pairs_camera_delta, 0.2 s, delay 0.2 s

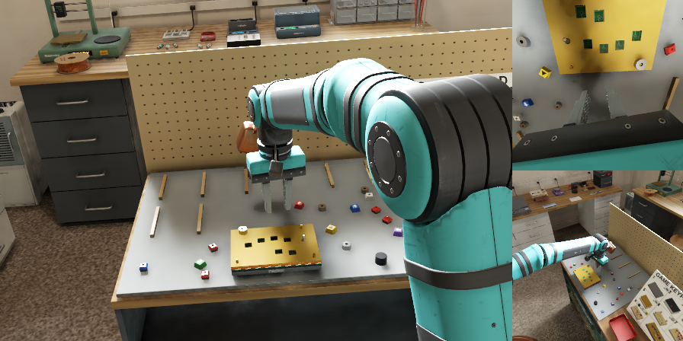R 45 71 1113, 6 87 49, -97 16 -16, 30. Base. Camera 1412, -6 -87 -49

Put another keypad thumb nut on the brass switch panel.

position x=+21 y=-6 z=+12 rotation rx=-1.5 ry=-18.8 rz=-10.6 | base forward=+0 left=+0 turn_left=+0.0
